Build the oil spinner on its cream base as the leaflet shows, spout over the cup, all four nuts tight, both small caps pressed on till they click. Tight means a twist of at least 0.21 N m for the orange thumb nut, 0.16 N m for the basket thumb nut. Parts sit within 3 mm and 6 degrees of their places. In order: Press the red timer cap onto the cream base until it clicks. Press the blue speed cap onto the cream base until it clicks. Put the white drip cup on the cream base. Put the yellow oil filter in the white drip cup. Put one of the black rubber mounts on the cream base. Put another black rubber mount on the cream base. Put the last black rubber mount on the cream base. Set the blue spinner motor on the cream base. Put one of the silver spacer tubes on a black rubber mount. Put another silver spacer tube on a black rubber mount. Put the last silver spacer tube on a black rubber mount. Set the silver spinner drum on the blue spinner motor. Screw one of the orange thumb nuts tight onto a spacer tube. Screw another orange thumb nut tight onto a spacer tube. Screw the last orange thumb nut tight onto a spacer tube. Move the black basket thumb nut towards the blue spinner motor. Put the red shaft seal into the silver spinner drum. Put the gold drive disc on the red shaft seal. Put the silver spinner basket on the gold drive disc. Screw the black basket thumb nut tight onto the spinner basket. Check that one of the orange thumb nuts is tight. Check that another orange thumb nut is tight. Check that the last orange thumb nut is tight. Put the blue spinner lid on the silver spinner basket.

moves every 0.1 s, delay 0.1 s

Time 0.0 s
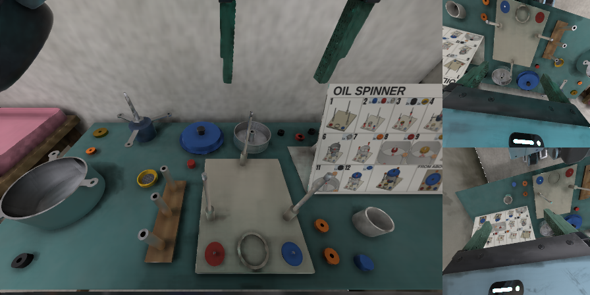C547 R577506264500600500400500501110e618480206 L517522296500600500400500501110e450502284

hold
R500498500 L500498500
R500494499e499494498 L500494499e500494499
R500489499e499488497 L500488499e500488497
R500483499e499483497 L500483499e500483496
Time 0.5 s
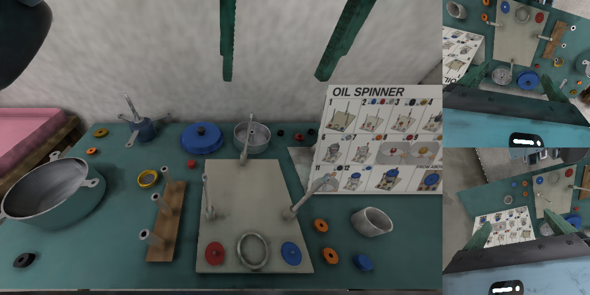C547 R577505264500600500400500501110e618481206 L517521296500600500400500501110e450502284

R500479499e498480498 L500479500e501480496
R500475500501500500500e496477497 L500474500501500500500e502477494
R500475500e496478497 L500475500e502477494
R500478500e497479498 L500479499e501479496
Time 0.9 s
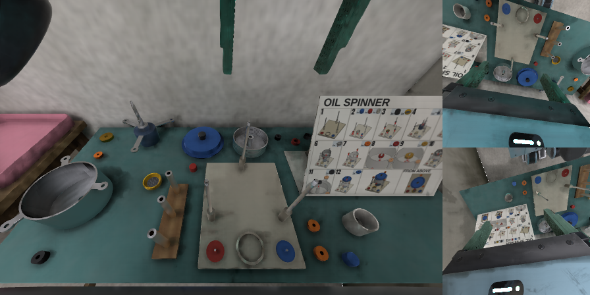C547 R577504266500600501400500501110e617480207 L517519298500600501400500501110e450502284

R500480500e498479498 L500480500e501480497
R500480500e499479498 L500479500e501479496
R500479500e498479498 L500479500e501479496
R500480499e498479498 L500480500e501480496
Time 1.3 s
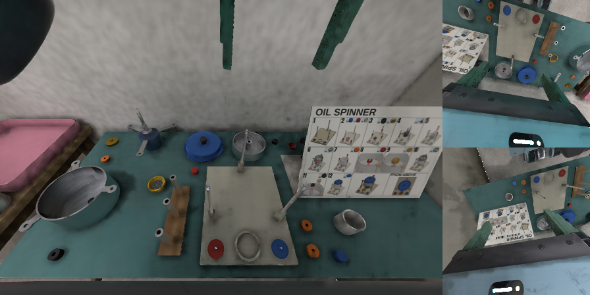C547 R577504269500600501400500501110e616480209 L517519301500600501400500501110e451501284

R500480499e499479498 L500480500e501480496
R500481500e499478498 L500480499e501480496
R500480500e499478497 L500480499e501479496
R500480499e499478497 L500479500e501479496
